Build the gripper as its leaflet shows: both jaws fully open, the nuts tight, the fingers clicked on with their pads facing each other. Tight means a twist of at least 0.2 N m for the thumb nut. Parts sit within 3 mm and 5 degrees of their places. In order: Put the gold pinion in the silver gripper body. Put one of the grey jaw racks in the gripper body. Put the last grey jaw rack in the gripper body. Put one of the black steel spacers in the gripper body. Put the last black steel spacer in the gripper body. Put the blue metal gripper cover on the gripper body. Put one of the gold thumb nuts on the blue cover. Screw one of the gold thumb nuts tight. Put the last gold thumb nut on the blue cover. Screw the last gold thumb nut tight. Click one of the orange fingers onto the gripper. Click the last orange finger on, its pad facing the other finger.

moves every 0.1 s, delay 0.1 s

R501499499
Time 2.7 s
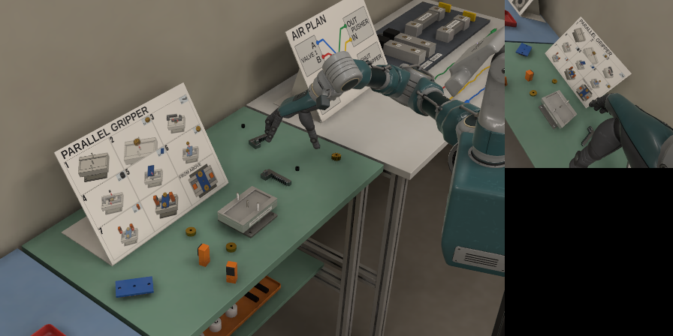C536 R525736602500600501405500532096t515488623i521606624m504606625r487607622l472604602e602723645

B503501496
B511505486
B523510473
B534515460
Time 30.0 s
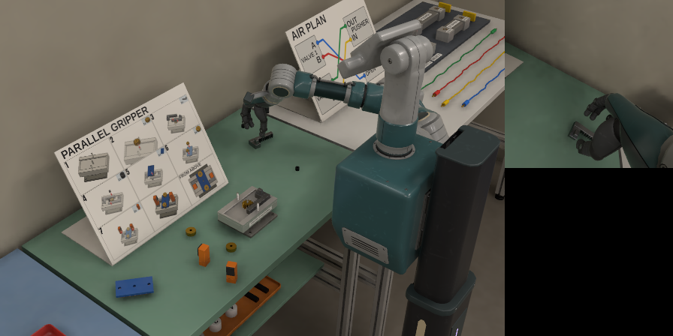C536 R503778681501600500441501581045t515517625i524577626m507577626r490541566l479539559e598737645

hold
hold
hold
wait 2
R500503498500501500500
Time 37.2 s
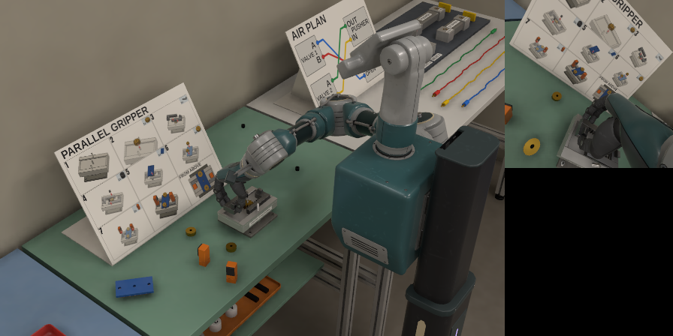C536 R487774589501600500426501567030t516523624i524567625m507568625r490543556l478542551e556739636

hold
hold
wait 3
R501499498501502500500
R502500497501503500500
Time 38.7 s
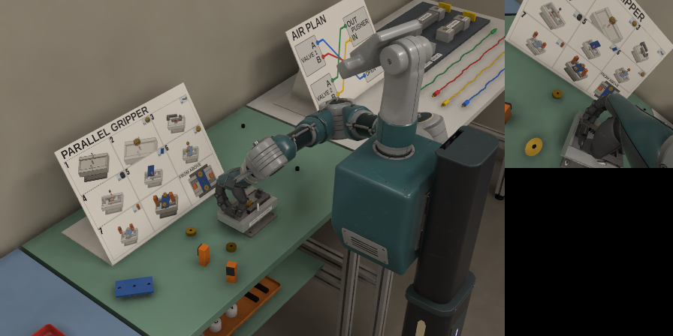C536 R488777589501600500428500570030t515523624i524567625m507569625r490543556l478542551e556741635

hold
Rt502511498i498492498m500496499
Rt499500500i500499500m500499500
Rt500499500i500501500m500501500
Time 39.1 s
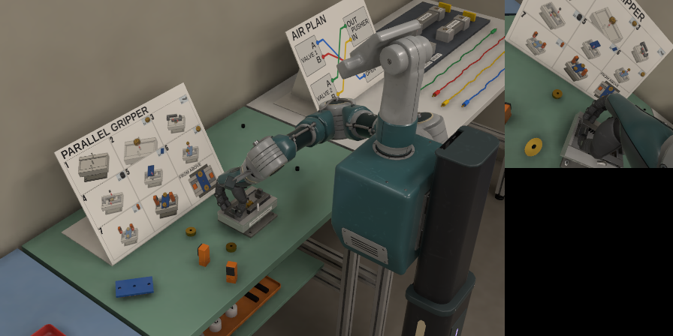C536 R488777589501600500428500570031t515522624i524567625m507569625r490543556l478542551e556741635

Rt500499500i500502500m500502500
Rt501499500i500502500m500502500
Rt500498500i500503500m500503500
Rt500496500i500507500m500505500r500498503l500499503
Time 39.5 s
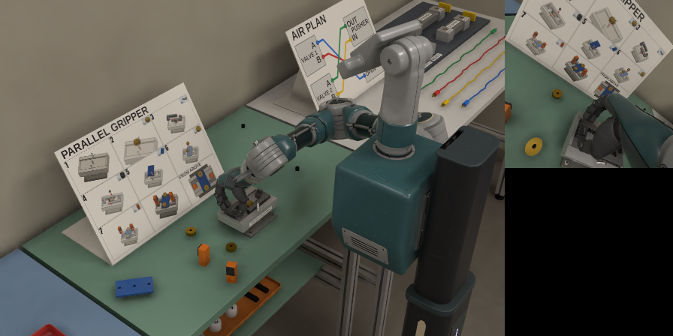C536 R488777589501600500428500570036t515520624i524570626m507571626r490543556l478542551e556741635

Rt500498500i500506500r500497504
Rr500498507l501498506
hold
R500496498r500500504l500500503
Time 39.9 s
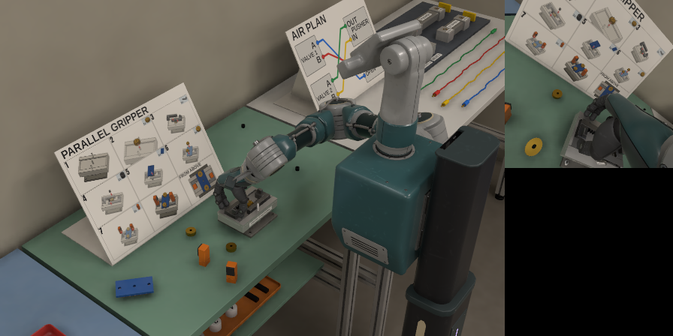C536 R488777589501600500429500570044t515518624i524576626m507576626r490540562l478540556e556741635

R500490498l500500502
R500485499r500500502
R500484499e497487504
R501488499l501500501e497485504
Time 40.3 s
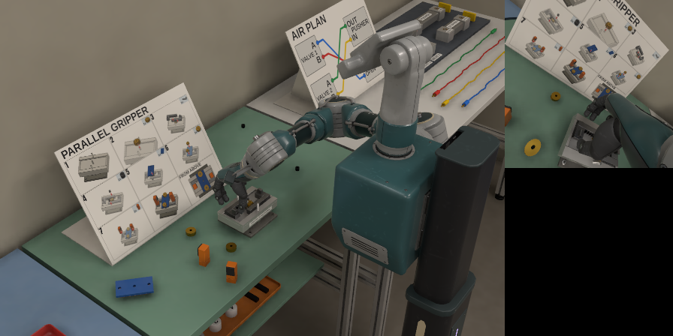C536 R488772589501600500429500570044t515518624i524576626m507576626r490540565l478539559e555740635

R501494499
hold
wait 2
Rt501497501i499504501m499496498
Rt500488501i496514501m498482487
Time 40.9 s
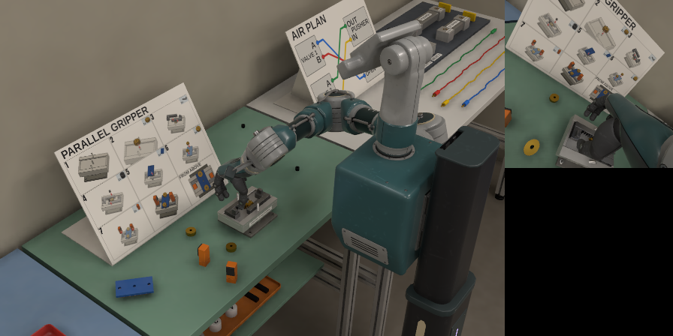C536 R488770589501600500429500570044t515518624i524576626m507576626r490540566l479539560e554736636

Rt500478500i494521500m499470468
Rt500476498i493521498m500476459
Rt501482498i495515497m501488469
Rt500491498m501498483
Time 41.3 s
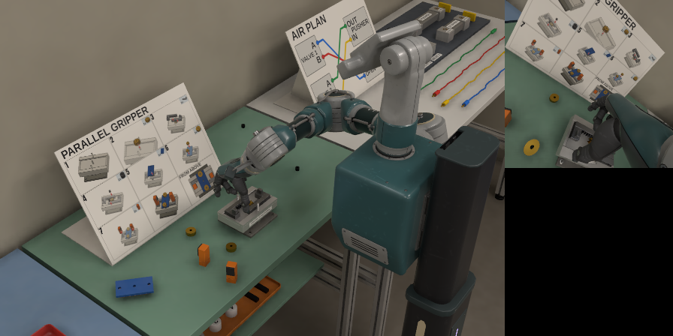C536 R488770589501600500429500570061t515496625i518598626m505546593r490540566l479539560e554736636

Rm501500492
Rm500500496
R500499498t500504501i499497501
R500494499t500510501i499492501e499494501
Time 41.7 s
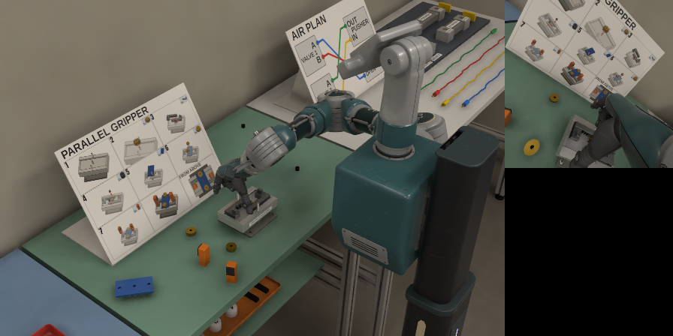C536 R488770589501600500429500570072t515488623i516605624m506544575r490540566l479539560e554736636

R500488502t500512501i500488501e501486505
R502486514500499500500t500511500i500488497e511479511
R504487527500498500500t500510494i500489491e525481517
R506494541500497500500t500512487i501488483e539487520
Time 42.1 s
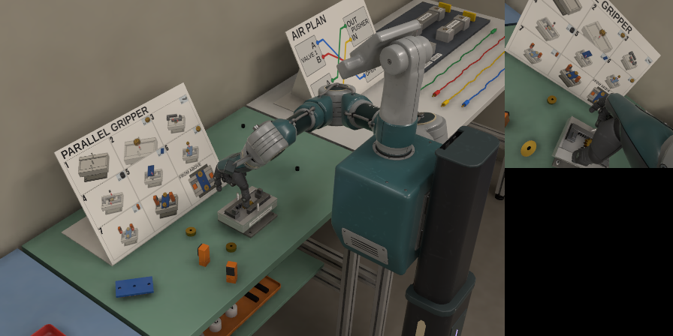C536 R488766591501600500428500569052t515501624i515591625m506544574r490540566l479539560e556730639

R507503549500496500500t501511484i501489486
R507507553500496500500t501509488i501490492
R507508553500496501500t501511494i501490498e549504510
R507508553500496501500t501510498i501495500
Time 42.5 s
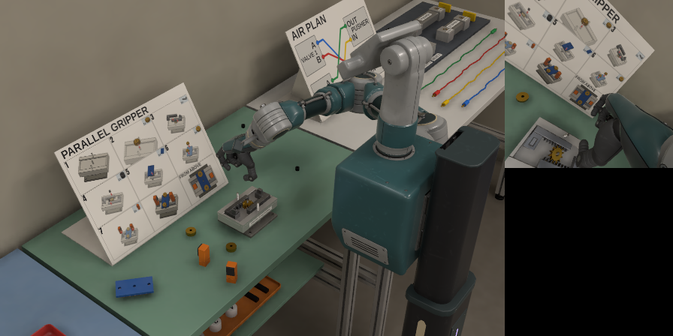C536 R491766612501600500424501566029t516516609i516575608m506544574r490540566l479539560e574727646

R508508553501496500500t501509499i501495500
R506507553501496500500t500499500i500499500
R505507553500496501500t500499499i501495498m500500498r500500498l500500499
R504507554500497501500t500498500i500498500m501500500r499500500l500499500
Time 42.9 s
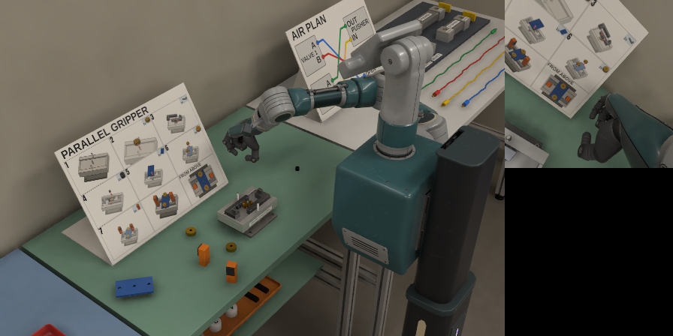C536 R494770635501600500420501561015t517526606i517568608m506544574r490540566l479539560e591727648

R503507554501497501500t500503500m500500501r500500501e515496500
R500507553501496500500t500504500m500500501r500500501l500500501e509496500
R499506553501496500500t500504499i500496499m500500499r500500499l500501499e502499500
R499506553500497501500t500501500i500499500m500501500r499500500l500501500e499501500
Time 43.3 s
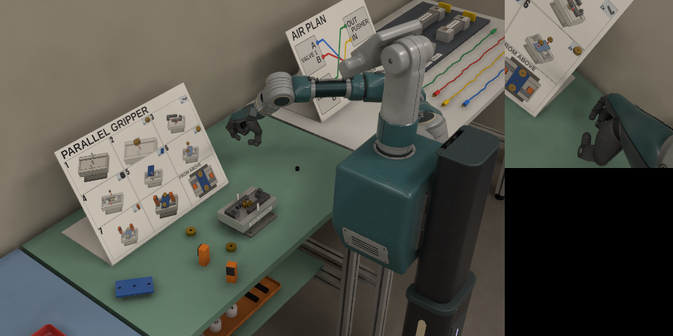C536 R495773659501600500417501556014t517526606i517566608m506543574r490540566l479539560e597726648

R499506553500497501500t500502499i500497499m499500500r500500499e494501500
R499506553501497501500t500500501i500502501m500500501r500500501e488502500
R498506553501497500500e481501500
R499506553501497500500
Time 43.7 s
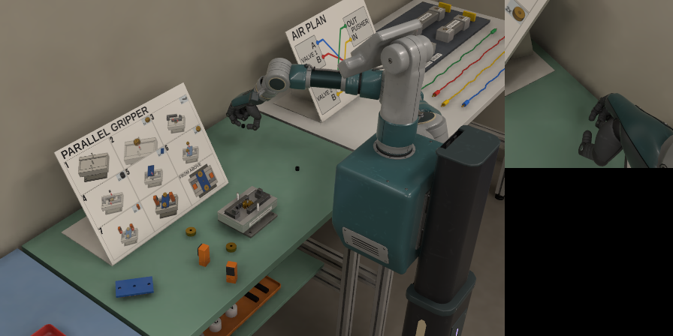C536 R494777682501600500414501552010t517529606i518564607m506544574r490540566l479540559e595726648

R498508550501496500500
R499516539
R499523526501498500500
R500522511
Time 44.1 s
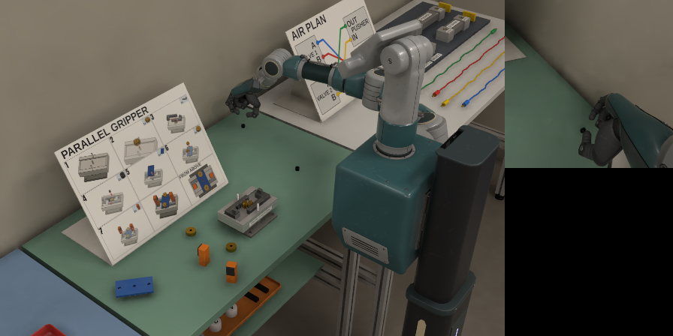C536 R494781704501600499412501548012t517528607i518566608m506544574r490540566l479540560e583728647

R500515502
R501507498
hold
hold
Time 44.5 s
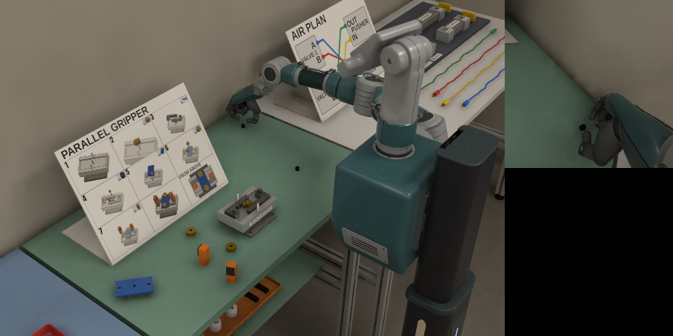C536 R494788707501600500411501546012t517528607i518566608m506544574r490540566l479540560e579731646

hold
hold
R500505497
R500510497
R500512497
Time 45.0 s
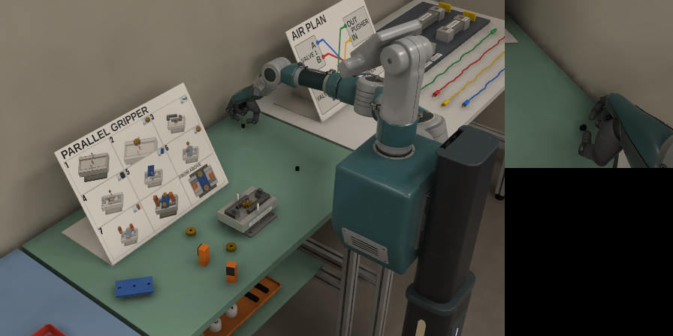C536 R494789707501600500411501547012t517528607i518566608m506544574r490540566l479540560e579731646

R500509498
hold
hold
hold
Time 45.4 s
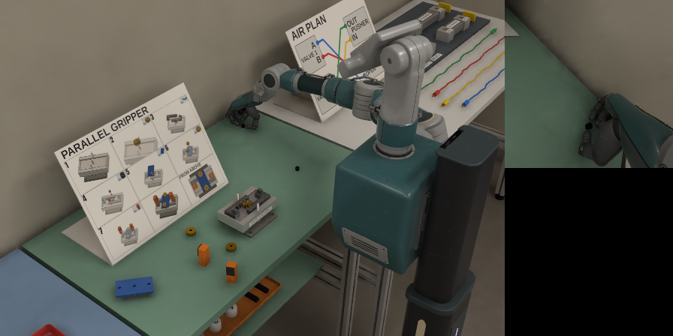C536 R493793707501600500411501546012t517528607i518566608m506544574r490540566l479540560e578733645

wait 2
R501500499t500505500i500495500
hold
Ri500495500
Ri501495500
Ri500495500
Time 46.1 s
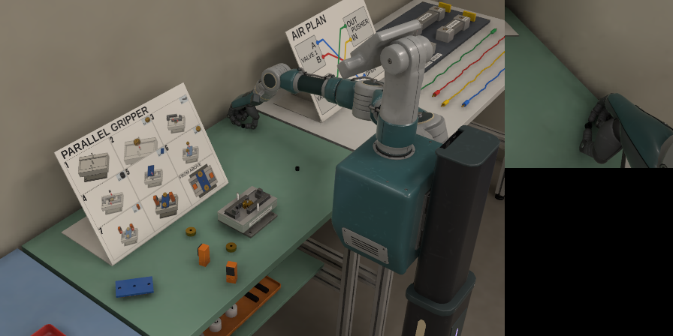C536 R493793707501600500411501547005t517533607i518561608m506544574r490540566l479540560e578733645

Rt500502499i500495500
Rt500499499i500499500
Rt501502498i501498498m500500499r500500498l500500499
Rt501505497i501496497m500500497r500500497l500500497
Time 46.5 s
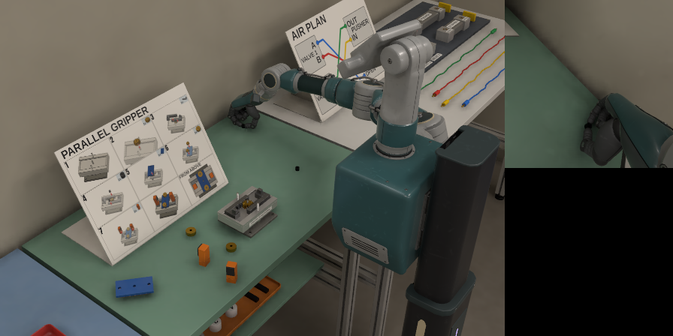C536 R493793707501600500411501547003t517533606i518557608m506544574r490540566l479540560e578733645

Rt501506497i501495497r500500497l501500497
Rt501506498i501494498m500500497r500500497
Rm500500497r500500497l501501498
Rm500500497r500500497l501500498
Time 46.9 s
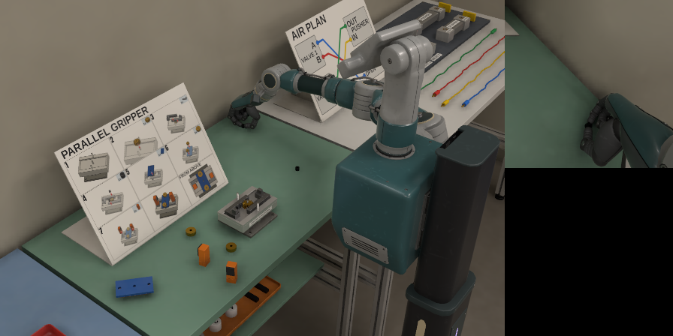C536 R494794707501600500411501547001t518534605i519557607m506544571r490540563l479540557e578733645

R500493498t500507497i501493497m500500497r500500497l500500498
R500486496
R500479485501495501500m500500497r500501497l500500498
R500476471501490500500
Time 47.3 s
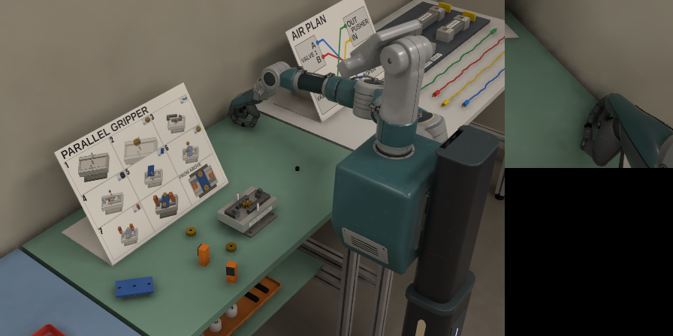C536 R493791707501600500412501547001t517534606i519556608m506544567r490540560l479540554e579732646

R499480458500485500500m500500497r500501498l500501498e522492504
R498486449499482500500
R498490445499481500500
R498490445500480500500m500501499r500501499l500501499
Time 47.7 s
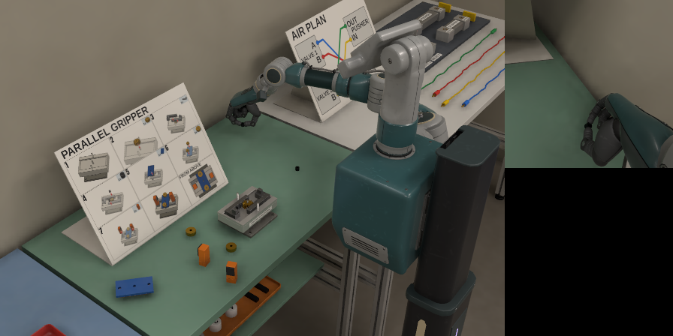C536 R493783691501600501404500528001t517534606i519556608m507544564r490541557l478541552e589729648

R498490445500480500500
R498490444499480500500
R499491444499480500500r499502499
R499491444499480500500
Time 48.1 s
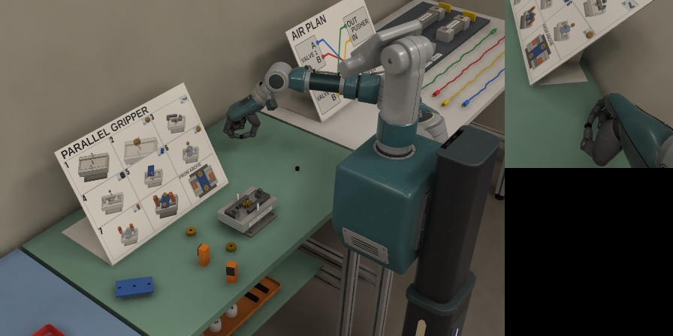C536 R492779668500600501400500499001t517534606i519556608m506545563r490542556l478542551e595729648

R498490444499480500500e499499500
R497490444499480500500e493497501
R498490445500480500500
R498490445500480499500
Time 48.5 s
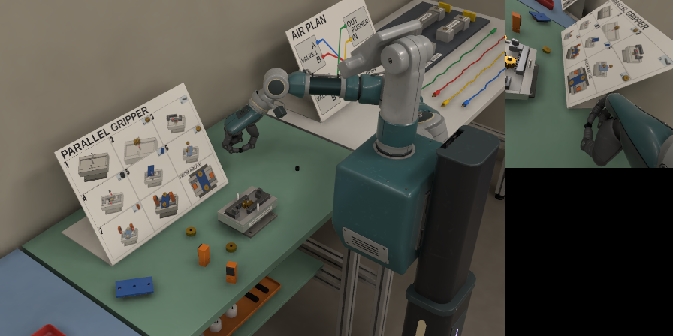C536 R491775645500600501404500470001t517534606i519556608m506545563r490543555l478542551e595729648

R498489445499480500500
R498490445499480500500
R499491445500480500500
R498492447500481500500
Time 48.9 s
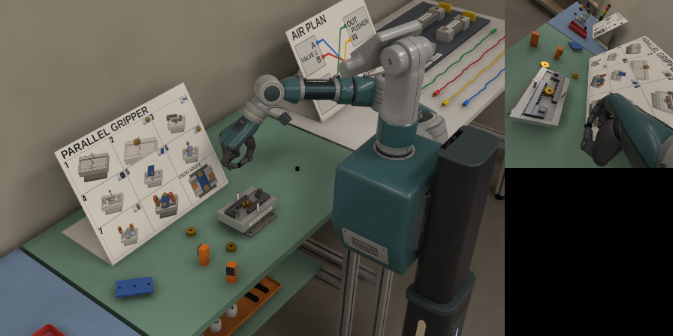C536 R491771622500600501417500444001t517534606i519556608m506545563r490543555l478542551e589730648

R499501456500484500500
R500511468500489499500
R500516482499494499500
R500514493e500504499
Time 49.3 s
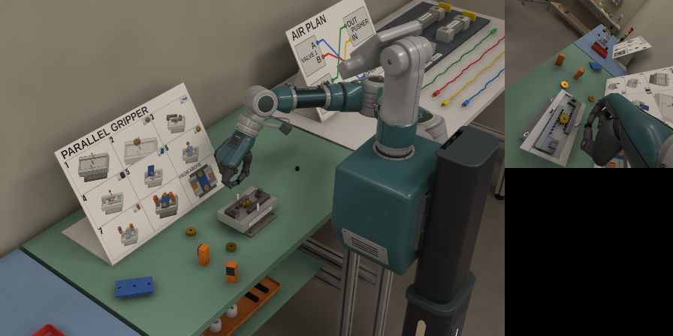C536 R490772603500600501433501426001t517534606i519556608m506545563r490543555l478542551e581732646

R500508499t501506498i501493496
hold
hold
hold
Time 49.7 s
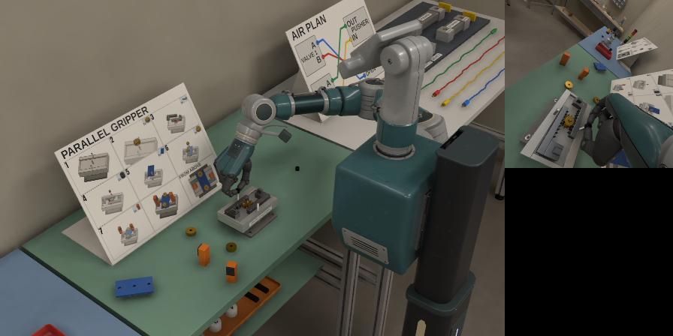C536 R490776602500600500434500425001t517534606i519556608m506545563r490543555l478542551e580733646

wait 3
R500501499
hold
R500502499
R500503499
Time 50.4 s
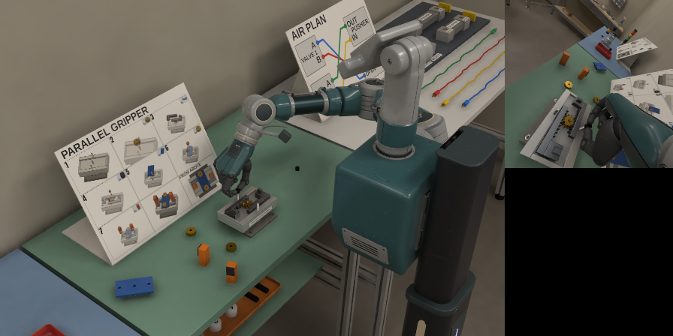C536 R490776602500600500434500425001t517534606i519556608m506545563r490543555l478542551e580733646

R500504499
R501503499
R501502498
hold
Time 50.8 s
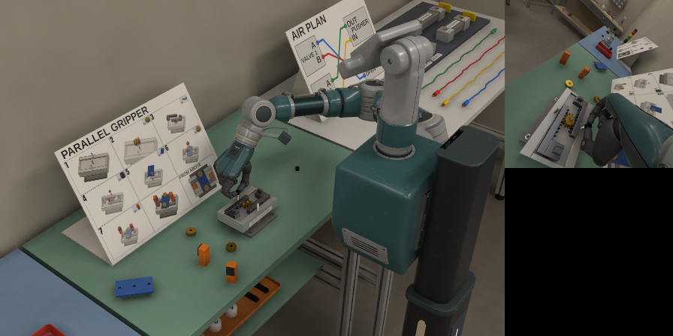C536 R490777602500600500434500425001t517534606i519556608m506545563r490543555l478542551e580734646

hold
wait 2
R500503499
R500507499
R500509499
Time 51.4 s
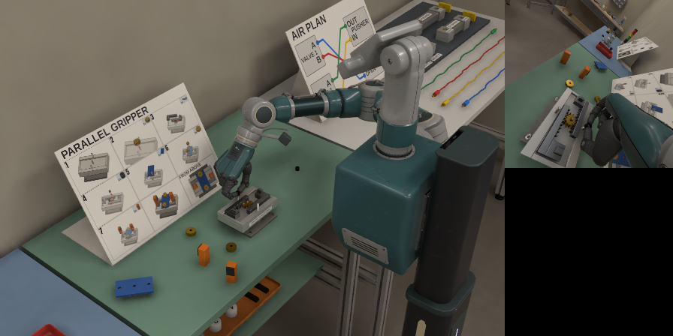C536 R490778602500600500434500425001t517534606i519556608m506545563r490543555l478542551e581734646

R500507499
R500504498
hold
hold
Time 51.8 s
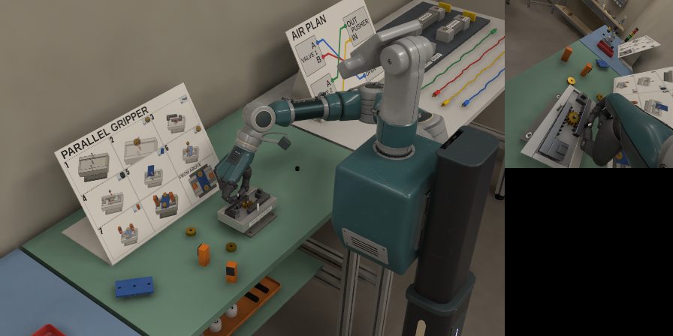C536 R490781602500600500434500425001t517534606i519556608m506545563r490543555l478542551e581736645

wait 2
R500500499t501503499i501496498
Rt501500500i500499500
Rt500499500i500501500
Rt500498500i500502500
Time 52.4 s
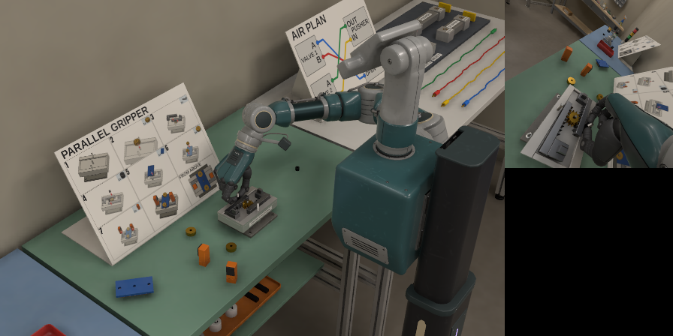C536 R490781602500600500434500425002t518534607i519556608m506545563r490543555l478542551e581736645

Rt499498499i500502499
Rt500497500i500503500
Rt500495500i499507500m500499504r500498504l501498502
Rt500497500m500498507l500499503
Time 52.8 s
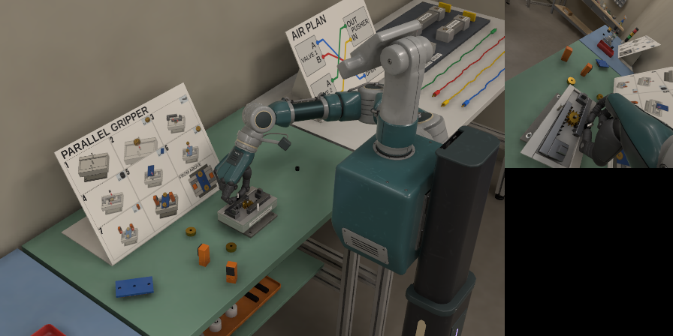C536 R490781602500600500434500425006t518531606i519559608m506545563r490543555l478542551e581736645

Rm500499507r500498507l501498506
Rm500500506r500500504l500500504
R501496499m500501504r500500504l500500502
R501491499l500500502
